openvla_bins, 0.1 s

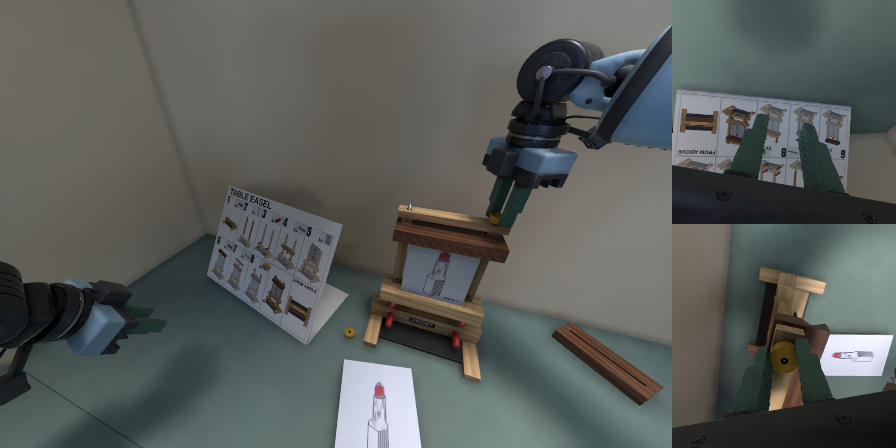R 286 -15 414, 0 85 52, 10 52 -85, 23. L -326 167 418, 16 42 90, -84 -42 34, 30. Base. Camera 544, 0 -86 -52

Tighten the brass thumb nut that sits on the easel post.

128 128 128 128 137 133 0 128 128 128 128 128 128 69 128 128 128
